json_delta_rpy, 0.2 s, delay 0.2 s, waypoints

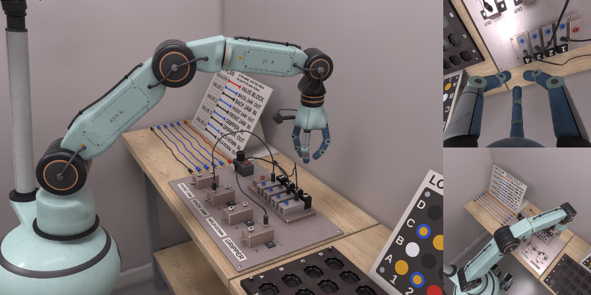R 533 -292 209, 0 0 -100, 85 53 0, 25, tips 0 -20 147, 18 10 147, -18 10 146. Camera -279 -1015 755, 53 73 -44, 81 -59 -2

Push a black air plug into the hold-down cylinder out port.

{"arm": {"position": {"x": 7.2, "y": 17.1, "z": 5.7}, "rotation": {"roll": 0.1, "pitch": 0.2, "yaw": -16.7}, "thumb": {"thumb_x": 0.0, "thumb_y": 0.6, "thumb_z": 0.0}, "index": {"index_x": -0.3, "index_y": -0.6, "index_z": -0.9}, "middle": {"middle_x": -0.5, "middle_y": 0.5, "middle_z": -0.5}}}
